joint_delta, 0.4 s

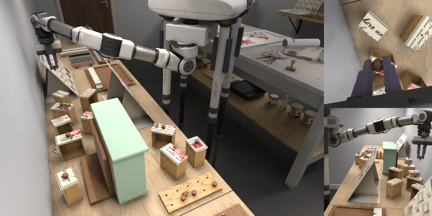R joints 36 110 93 51 73 101 38, 544 -576 277, 0 0 -100, -82 57 0, 16. Torso joints 669. Base. Camera 1205 406 718, -73 -40 -55, -48 88 0

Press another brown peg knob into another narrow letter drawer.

R568465524425525478515484
